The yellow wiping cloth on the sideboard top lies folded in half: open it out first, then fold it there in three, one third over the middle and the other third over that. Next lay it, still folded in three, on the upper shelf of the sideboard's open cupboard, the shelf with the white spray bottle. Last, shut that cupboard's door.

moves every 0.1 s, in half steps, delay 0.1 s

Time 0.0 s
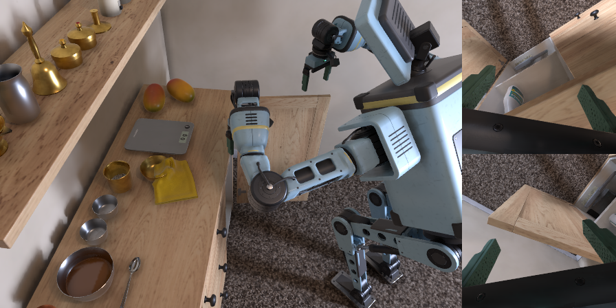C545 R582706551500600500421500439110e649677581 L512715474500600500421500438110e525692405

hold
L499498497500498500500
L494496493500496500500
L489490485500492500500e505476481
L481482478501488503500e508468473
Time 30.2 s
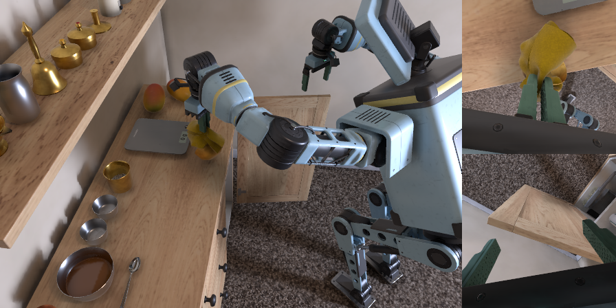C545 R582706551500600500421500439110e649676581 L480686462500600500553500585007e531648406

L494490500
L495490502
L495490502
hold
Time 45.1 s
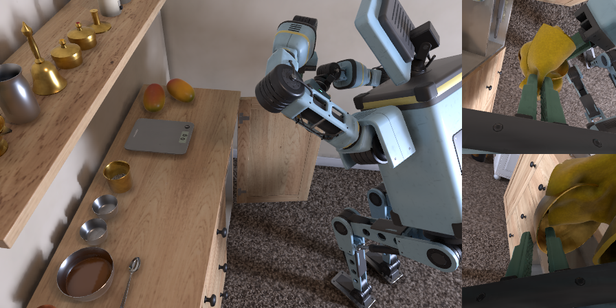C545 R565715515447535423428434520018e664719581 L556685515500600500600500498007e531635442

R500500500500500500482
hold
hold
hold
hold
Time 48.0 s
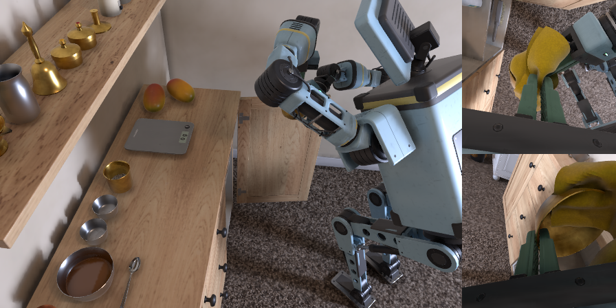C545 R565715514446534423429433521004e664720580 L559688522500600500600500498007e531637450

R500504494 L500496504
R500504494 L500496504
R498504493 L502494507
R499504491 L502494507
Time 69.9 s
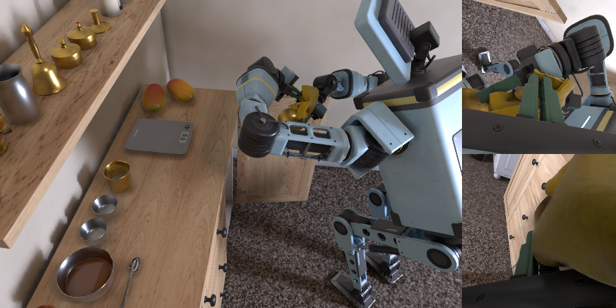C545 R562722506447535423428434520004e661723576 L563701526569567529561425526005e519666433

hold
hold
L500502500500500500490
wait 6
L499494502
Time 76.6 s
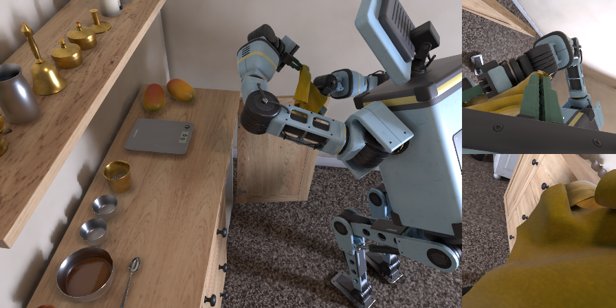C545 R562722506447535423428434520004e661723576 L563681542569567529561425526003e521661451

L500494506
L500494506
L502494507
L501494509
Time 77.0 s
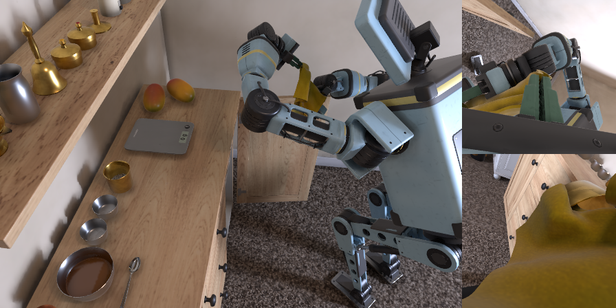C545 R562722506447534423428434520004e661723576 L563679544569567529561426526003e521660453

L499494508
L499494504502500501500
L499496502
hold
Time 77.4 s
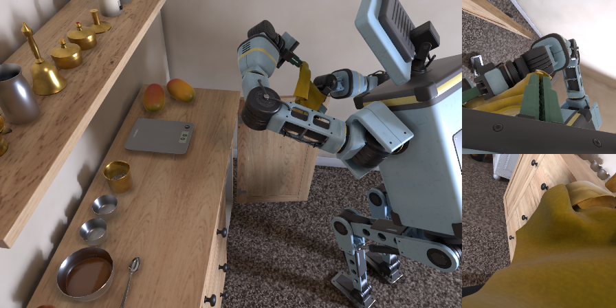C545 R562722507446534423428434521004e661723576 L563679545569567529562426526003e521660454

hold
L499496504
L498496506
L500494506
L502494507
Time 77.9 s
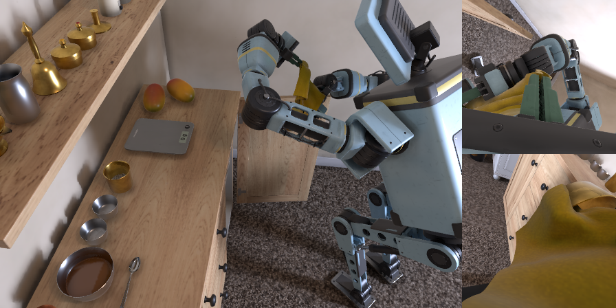C545 R562722507446534423428434521004e661723576 L563678545568567529562426526003e522660454

L501494509
L499494508
L499492508
L500490506e500506511
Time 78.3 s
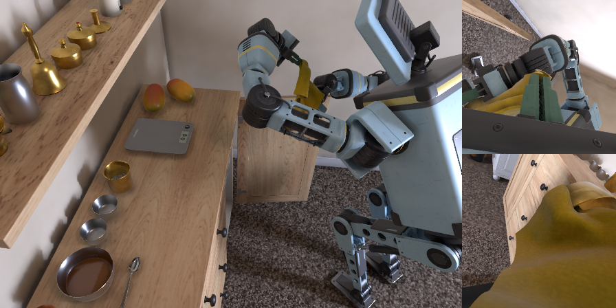C545 R562722507446534423428434521004e661723576 L563678546568567528562426526003e522659456

L500492506
hold
hold
hold
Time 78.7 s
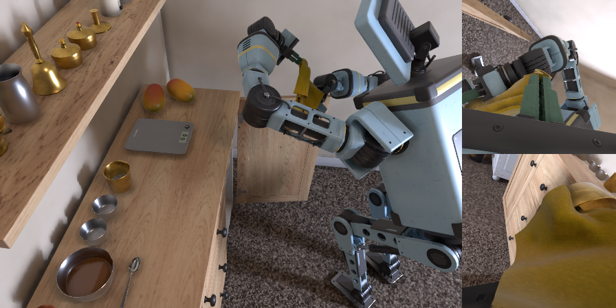C545 R562722507446534423428434521004e661723576 L563677547568567528562426526003e522660457

hold
L500498500
L501502496
L502506490
L501508485
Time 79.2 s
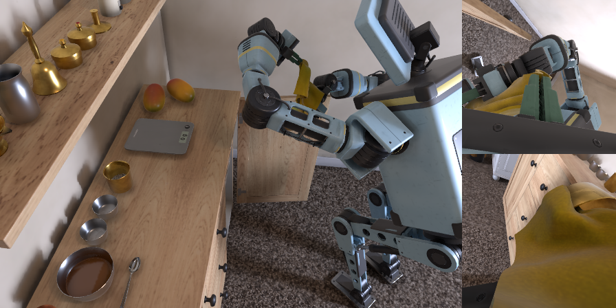C545 R562722507446534423428434521004e661723576 L563678545568567528562426526003e522661455

L499504480501500498500
L499498476501502496500
L497490473502504494500
L497484473502504494500
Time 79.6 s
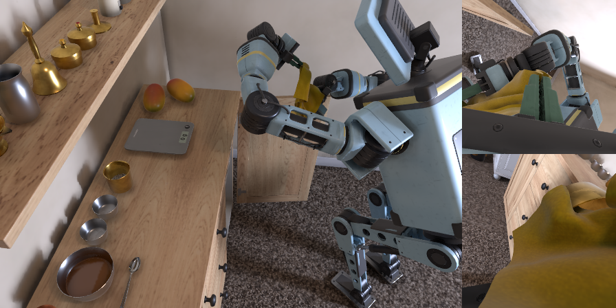C545 R562722506447535423428434520004e661723576 L563678541570566529561425525003e521662452

L497478475502504494500
L499474476502504494500
L499474476500504494500
L497472475502506494500e497508490
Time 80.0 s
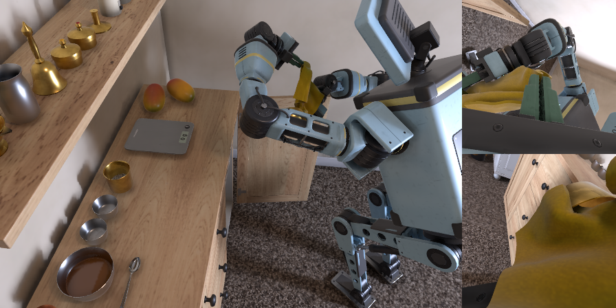C545 R562722506447535423428434520004e661723576 L562673535574562527558421522003e520662447

L499472476502506494500e496516494
L499476476502504494500
L499476474502504494500
L500478472502504494500
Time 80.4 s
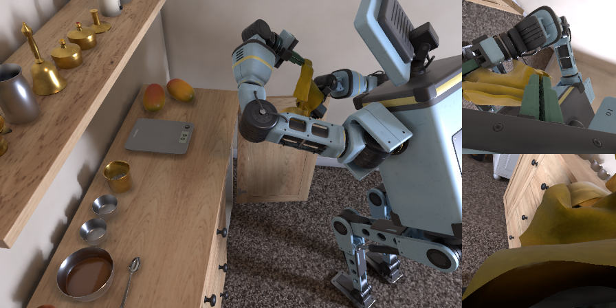C545 R562722506446534423428434520004e661723576 L562668530577559525556419518003e519664444

L499482474
L497484473
L497486473
L496486471
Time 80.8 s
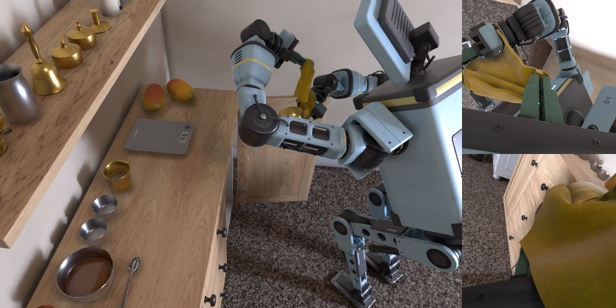C545 R562722506446534423428433520004e661723576 L562665524578558525555419517003e519664440

L496486471
L496488471
L497488469
L498488467
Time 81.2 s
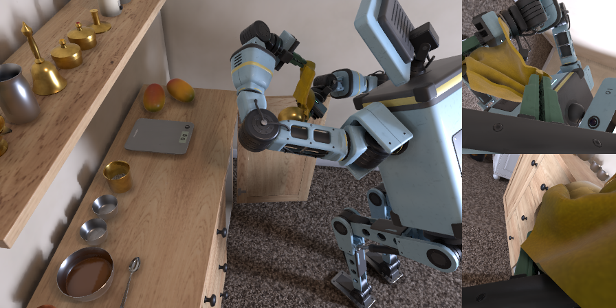C545 R562722506446534423428433520004e661723576 L561663518577558525555419517003e519664435

L499490470
L499492476
L498492482
L498492489
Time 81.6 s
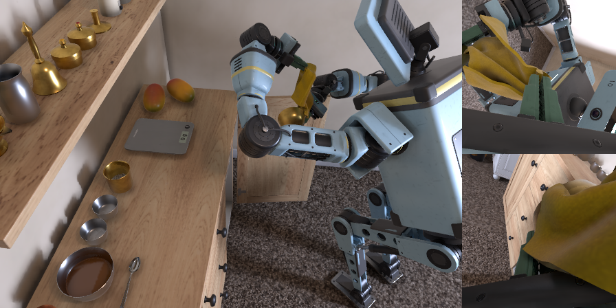C545 R562721506446534423428433520004e660723576 L561662512577558525555419517003e519665430

L498494495
hold
hold
hold
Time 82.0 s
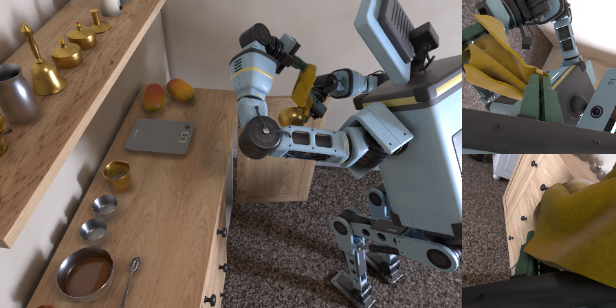C545 R562721506446534423429433520004e660723576 L561662511577558525556419517003e519665428

hold
hold
hold
L501494498
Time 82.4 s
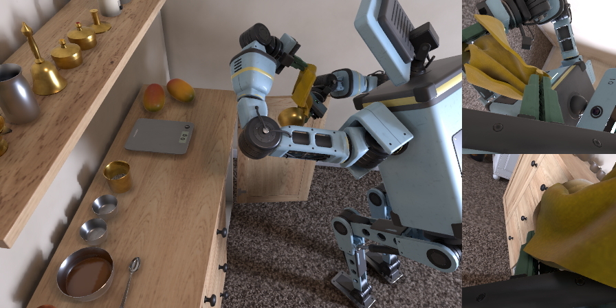C545 R562721506446534423429433520004e660723576 L561662511577558525556419517003e519665429

L506494496
L512492492
L515490489
L517490489
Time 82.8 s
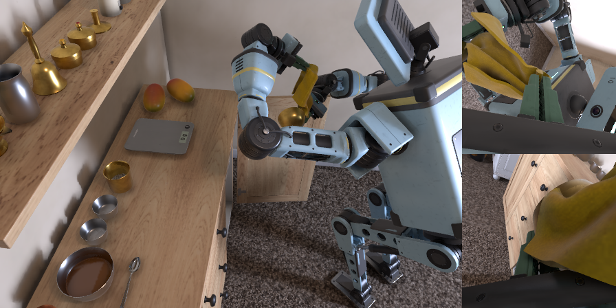C545 R562721506446534423429433520004e660723576 L563661510577558525556419517003e519664427

L516490491
L514490491
L509490493
hold
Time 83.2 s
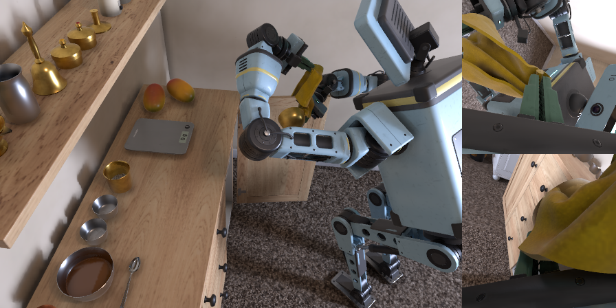C545 R562721506446534423429433520004e660723576 L566660508577558525556419517004e520664426

hold
hold
hold
L501488498
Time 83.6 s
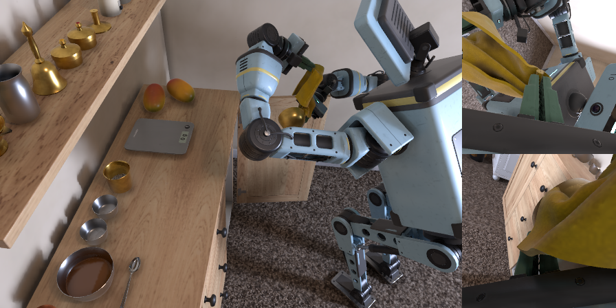C545 R562721506446533423429432520004e660723576 L566660508577558525556419517004e520664426

L501482498
hold
hold
L498490499
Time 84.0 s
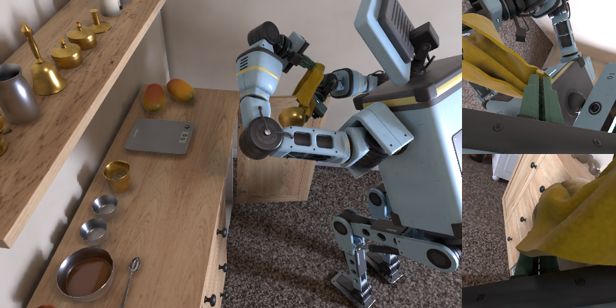C545 R562720506446533423429432520004e660723576 L566659508577559525556419517004e520663427

hold
hold
hold
hold
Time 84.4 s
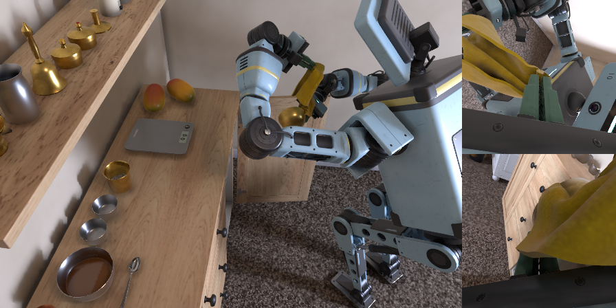C545 R562720506446533423429432520004e660723576 L566659508577559525556419517004e520663427

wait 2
L501488498
L501486498
L499484497
L498484499
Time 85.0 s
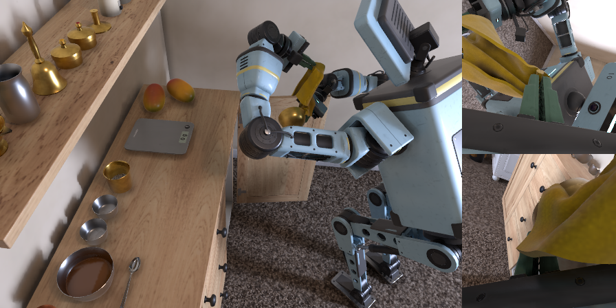C545 R562720506446533422429432520004e660723576 L566658508577559525556419517004e520663427

hold
hold
hold
L499486497
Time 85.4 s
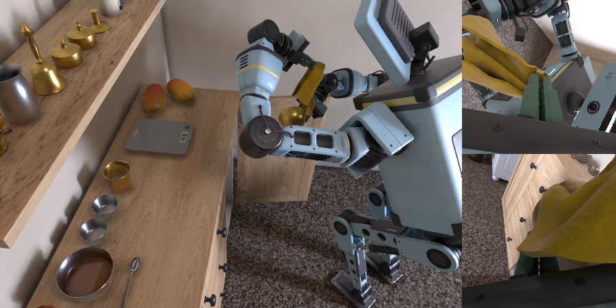C545 R562720506446533422429432520004e660723576 L566658508577559525556419517004e520663427

L498482499
L500480500
L501480498
hold
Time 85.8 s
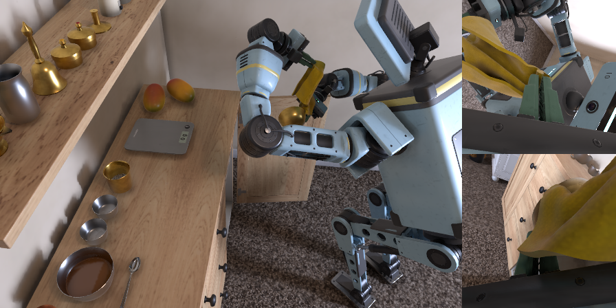C545 R562720506446533422430432520004e660723576 L566657508577559525556419517004e520662427

hold
hold
hold
hold
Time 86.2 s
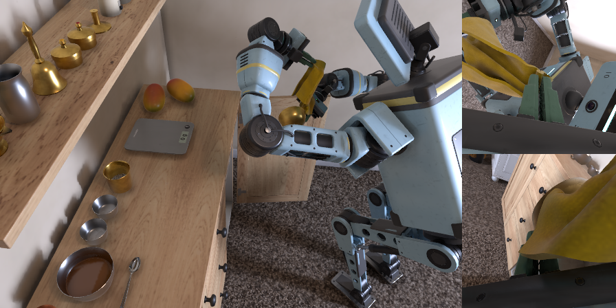C545 R562720506446532422430432520004e660723576 L566656508577559525557419517004e520662427

hold
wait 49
L500484500
L500482500
L500480500
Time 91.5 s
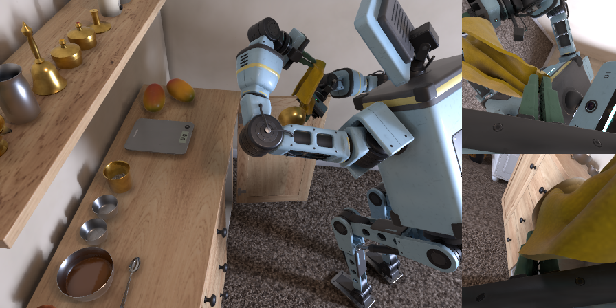C545 R562720506446533422430432520004e660723576 L566656508577559525556419517004e520662428

L501480498
hold
hold
L498484499
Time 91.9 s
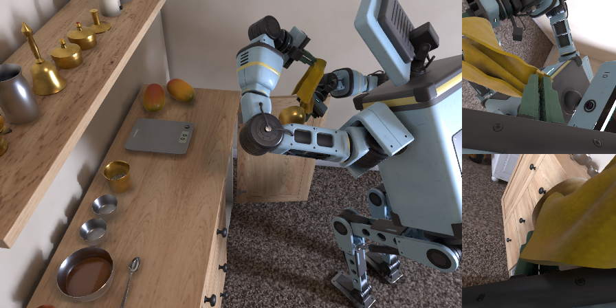C545 R562719506446532422430432520004e660723576 L566655509577559525557419517005e520661428

hold
hold
L499482497
L499478497
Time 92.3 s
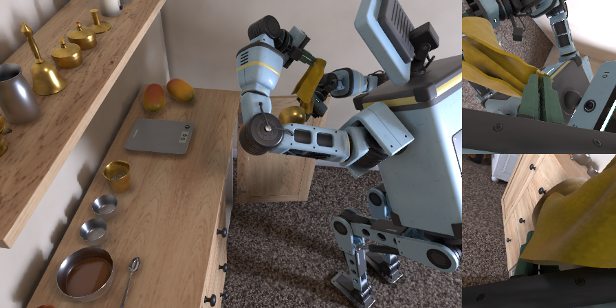C545 R562719506446532422430432521004e660723576 L566655509577559525557419517005e520661428

L499476497
L501476498
hold
hold
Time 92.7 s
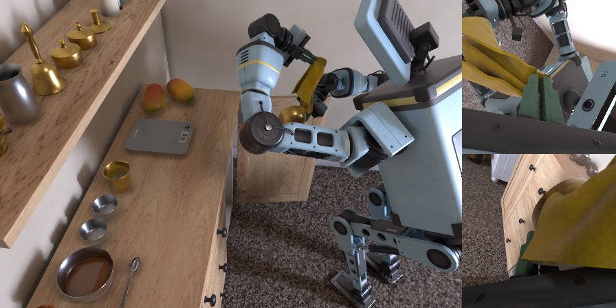C545 R562719506446532422430431521004e660723576 L566654509576560525557420517005e520661429

hold
hold
hold
hold
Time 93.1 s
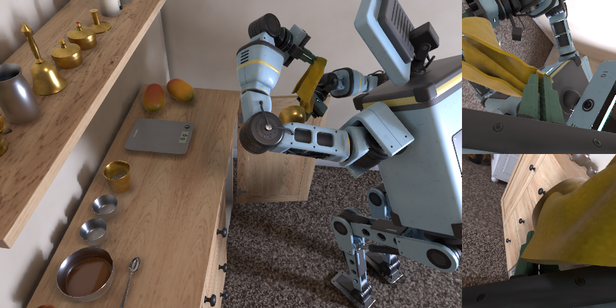C545 R562719506446532422430431521004e660723576 L566654509576560525557420517005e520661429

hold
L498478499
L498474499
L501472498
L501472496
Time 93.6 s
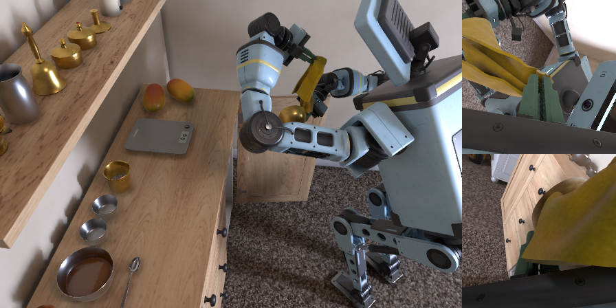C545 R562719506446532422430431521004e660723576 L566653509576560525557420517005e520660429

hold
hold
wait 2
L501474498
L500470500
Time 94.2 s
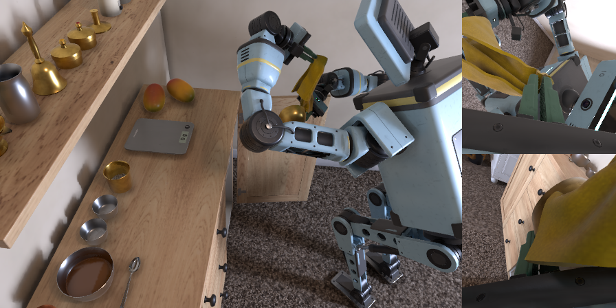C545 R562718506446531422431431521004e660723576 L566652509576560525557420517005e520660429

L500470500
L499470497
L499470497
hold
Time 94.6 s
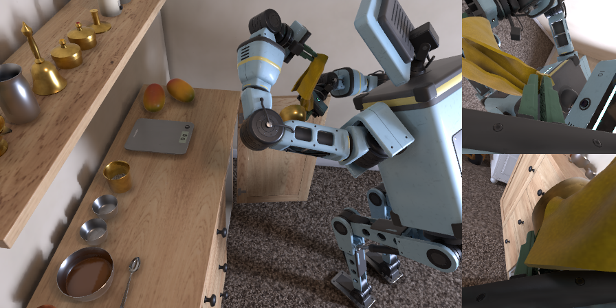C545 R562718506446531422431431521004e660723576 L566651509576560525558420517005e521659430

hold
hold
hold
hold
L499476504
